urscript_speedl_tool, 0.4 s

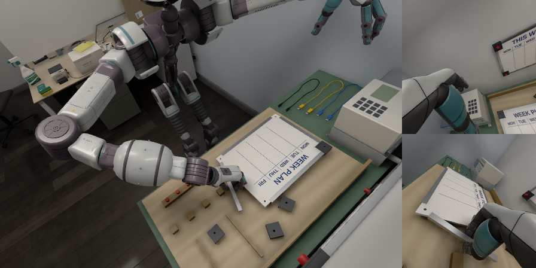R -23 841 411, 0 100 -2, 96 0 28, 15, tips 21 39 153, 30 74 154, 6 75 155. L 357 371 640, 0 100 0, -78 0 62, 119, tips 22 14 152, 30 -130 154, 6 -130 154. Base. Camera 891, -13 76 64, 98 18 0

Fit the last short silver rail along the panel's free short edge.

speedl(in_tool([0.000, 0.000, 0.000, 0.00, 0.00, 0.00]), a=5) # right
rq_move(207) # right
set_thumb([0.000, 0.005, 0.000]) # right
set_index([0.000, 0.004, -0.001]) # right
set_middle([0.000, 0.004, -0.003]) # right
speedl(in_tool([0.000, 0.000, 0.000, 0.00, 0.00, 0.00]), a=5) # left
rq_move(0) # left
set_thumb([0.000, 0.000, 0.000]) # left
set_index([0.000, 0.000, 0.000]) # left
set_middle([0.000, 0.000, 0.000]) # left
set_base([0.000, 0.000, 0.000])
